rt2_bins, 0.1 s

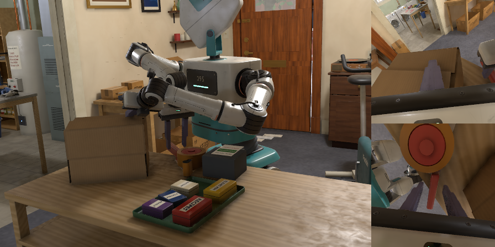R 320 57 60, -6 -19 -98, 97 -25 0, 52. L 502 41 209, -6 -90 -43, -96 17 -22, 0. Base. Camera 1144 1340 517, -55 -80 -24, -82 57 -6

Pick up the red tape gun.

0 128 127 119 128 128 128 151 128 128 128 128 128 128 255 128 128 128
